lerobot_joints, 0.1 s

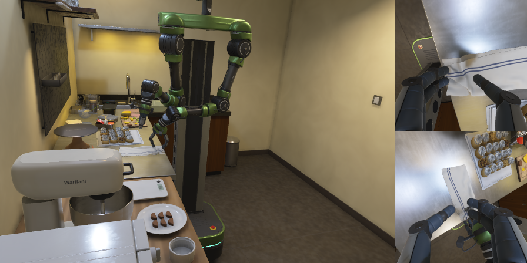R joints 42 -21 140 -2 -100 146, 207 -412 1117, -45 -11 -89, -88 25 41, 22, tips 0 -20 146, 12 19 146, -12 19 146. L joints -77 11 79 26 -53 146, 144 -296 952, -9 -4 -100, -23 -97 6, 44, tips 0 31 146, 12 -30 147, -12 -30 147. Torso joints 830. Camera 1767 -591 1606, -90 30 -31, 30 95 7
{"right_j1.pos": 42.0, "right_j2.pos": -20.6, "right_j3.pos": 140.2, "right_j4.pos": -2.0, "right_j5.pos": -100.2, "right_j6.pos": 146.1, "right_grip.pos": 18, "right_thumb_x.pos": 0.0, "right_thumb_y.pos": -20.2, "right_thumb_z.pos": 145.7, "right_index_x.pos": 11.5, "right_index_y.pos": 19.2, "right_index_z.pos": 146.1, "right_middle_x.pos": -11.5, "right_middle_y.pos": 18.9, "right_middle_z.pos": 146.5, "left_j1.pos": -77.1, "left_j2.pos": 10.9, "left_j3.pos": 78.6, "left_j4.pos": 26.4, "left_j5.pos": -53.4, "left_j6.pos": 146.3, "left_grip.pos": 35, "left_thumb_x.pos": 0.0, "left_thumb_y.pos": 31.4, "left_thumb_z.pos": 145.8, "left_index_x.pos": 11.5, "left_index_y.pos": -30.1, "left_index_z.pos": 146.7, "left_middle_x.pos": -11.5, "left_middle_y.pos": -30.2, "left_middle_z.pos": 146.7, "t1.pos": 830.3}

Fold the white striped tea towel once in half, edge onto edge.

{"right_j1.pos": 41.9, "right_j2.pos": -20.6, "right_j3.pos": 140.3, "right_j4.pos": -2.0, "right_j5.pos": -100.2, "right_j6.pos": 146.2, "right_grip.pos": 18, "right_thumb_x.pos": 0.0, "right_thumb_y.pos": -20.2, "right_thumb_z.pos": 145.8, "right_index_x.pos": 11.5, "right_index_y.pos": 19.2, "right_index_z.pos": 146.1, "right_middle_x.pos": -11.5, "right_middle_y.pos": 18.8, "right_middle_z.pos": 146.5, "left_j1.pos": -77.3, "left_j2.pos": 10.4, "left_j3.pos": 79.2, "left_j4.pos": 25.5, "left_j5.pos": -53.6, "left_j6.pos": 147.0, "left_grip.pos": 36, "left_thumb_x.pos": 0.0, "left_thumb_y.pos": 31.6, "left_thumb_z.pos": 145.8, "left_index_x.pos": 11.5, "left_index_y.pos": -31.0, "left_index_z.pos": 146.6, "left_middle_x.pos": -11.5, "left_middle_y.pos": -30.6, "left_middle_z.pos": 147.0, "t1.pos": 830.3}
